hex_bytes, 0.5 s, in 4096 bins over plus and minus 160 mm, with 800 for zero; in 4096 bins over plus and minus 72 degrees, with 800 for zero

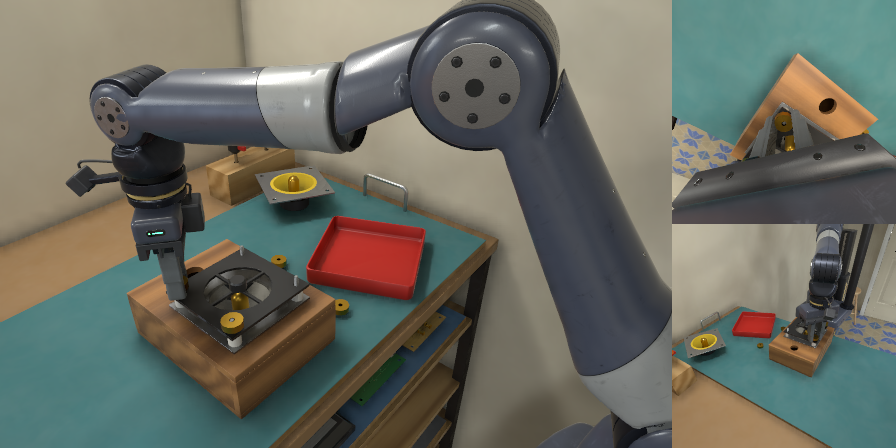R -196 387 485, 1 100 -1, -21 1 98, 23. Camera 511, 0 53 85, 100 0 0

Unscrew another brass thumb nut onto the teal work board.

8037FC8017F9808560FFB
